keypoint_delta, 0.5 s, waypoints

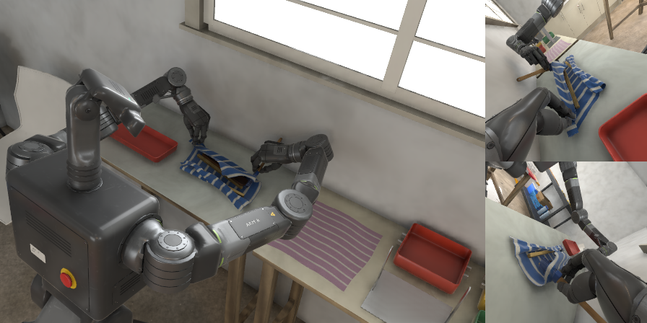R 116 915 1067, -33 87 36, -93 -36 3, 2, tips 18 37 124, 24 56 125, 7 51 124, -10 43 56, -22 41 51. L -101 934 1225, 6 100 -4, -75 7 66, 0, tips 13 -45 124, 25 -51 126, 7 -55 127, -10 -43 56, -22 -42 51. Base. Camera 1757, 4 64 77, 100 -7 0

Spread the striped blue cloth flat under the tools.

R504498496498500500506503500t499534482i495477488m498486491r500500500l500500500 L493501503501500503501500502t507462477i492523488m496524485r500500500l500500500 B500499500
